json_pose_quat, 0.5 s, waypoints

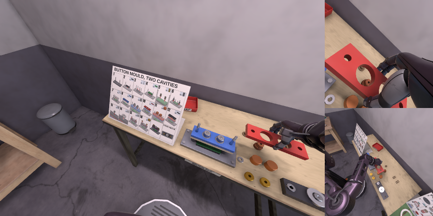R 483 -238 180, 1 0 -100, 100 -1 1, 53, tips 13 8 105, 20 74 106, 5 73 105, -8 34 48, -18 34 43. Base. Camera 124 31 559, 63 30 -72, 43 -90 0
{"arm": {"position": [0.483, -0.238, 0.180], "rotation": [0.004, 0.712, 0.703, 0.001], "gripper": 0.053, "thumb": [0.013, 0.008, 0.105], "index": [0.020, 0.074, 0.106], "middle": [0.005, 0.073, 0.105], "ring": [-0.008, 0.034, 0.048], "little": [-0.018, 0.034, 0.043]}, "base": [0.000, 0.000, 0.000]}

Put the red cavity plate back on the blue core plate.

{"arm": {"position": [0.468, -0.135, 0.190], "rotation": [0.002, 0.711, 0.703, 0.002], "gripper": 0.038, "thumb": [0.013, 0.030, 0.101], "index": [0.019, 0.065, 0.105], "middle": [0.005, 0.060, 0.103], "ring": [-0.008, 0.034, 0.047], "little": [-0.018, 0.035, 0.042]}}
